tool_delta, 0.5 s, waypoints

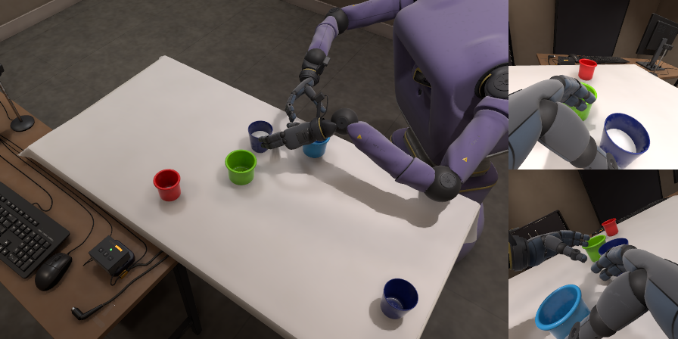R 163 876 972, 30 43 -85, -94 0 -34, 83, tips 17 -11 104, 26 92 107, 7 92 107. L 65 861 866, -52 61 60, 75 0 66, 83, tips 17 11 104, 26 -92 107, 7 -92 107. Camera 967, 0 76 65, 100 0 0

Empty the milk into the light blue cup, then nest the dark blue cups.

R478501563500500501500t500500500 L504497552500500500500t500500500i500499500m500500500
